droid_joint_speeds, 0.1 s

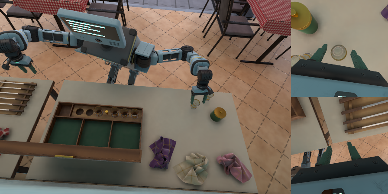R joints 152 62 -86 94 -75 115 -161, 492 -392 203, 0 0 -100, 29 -96 0, 50. L joints 128 129 -73 105 92 -84 3, 236 711 105, 37 19 -91, 45 -89 0, 76. Torso joints 256. Base. Camera 855 486 1022, -49 -12 -86, -34 94 6

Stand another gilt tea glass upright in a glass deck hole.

[-0.01, 0.00, 0.00, 0.00, 0.00, -0.01, 0.00, 0.55, 0.12, 0.04, -0.27, 0.08, -0.11, 0.15, 0.01, 0.31, 0.004, 0.000, 0.000, 0.00]
